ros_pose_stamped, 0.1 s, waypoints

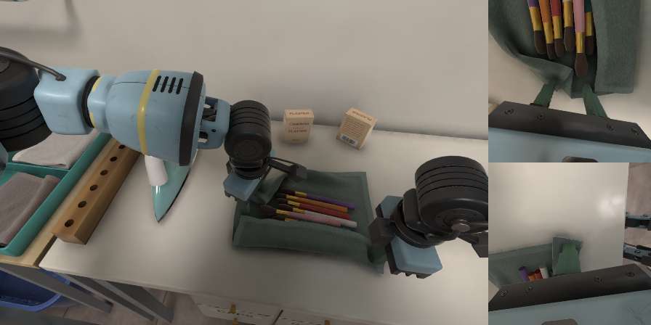R 394 -209 838, 0 1 -100, -100 0 0, 0. L 488 38 841, 10 -4 -99, -91 40 -11, 51. Base. Head 9 49. Camera 200 12 1283, 65 10 -75, 15 -99 0
right_pose: {position: {x: 0.3944, y: -0.2086, z: 0.8378}, orientation: {x: -0.708, y: 0.707, z: 0.000, w: 0.003}}
right_gripper: {position: 0.0000}
left_pose: {position: {x: 0.4876, y: 0.0381, z: 0.8409}, orientation: {x: -0.547, y: 0.835, z: -0.045, w: 0.031}}
left_gripper: {position: 0.0505}
base: {forward: 0.0000, left: 0.0000, turn_left: 0.000}
head: {pan: 0.151, tilt: 0.849}

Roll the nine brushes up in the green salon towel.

right_pose: {position: {x: 0.3944, y: -0.2093, z: 0.8359}, orientation: {x: -0.709, y: 0.705, z: 0.005, w: 0.004}}
left_pose: {position: {x: 0.4878, y: 0.0379, z: 0.8377}, orientation: {x: -0.562, y: 0.826, z: -0.042, w: 0.028}}
base: {forward: 0.0000, left: 0.0004, turn_left: 0.000}
head: {pan: 0.154, tilt: 0.849}
